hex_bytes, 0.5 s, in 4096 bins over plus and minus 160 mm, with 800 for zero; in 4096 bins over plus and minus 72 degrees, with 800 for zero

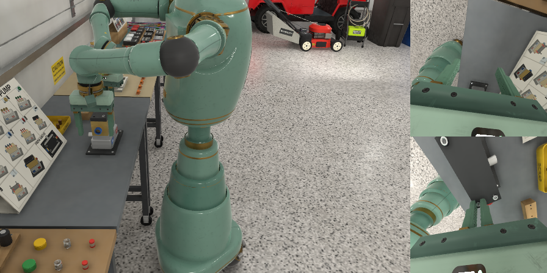R -354 562 1262, 0 100 0, -98 0 17, 9. L -301 497 901, 0 100 0, -100 0 -4, 77. Base. Camera 1567, 2 49 87, 100 -4 0

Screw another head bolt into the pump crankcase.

8097FA7FC800800800C8C8008008008008008004D1800800800
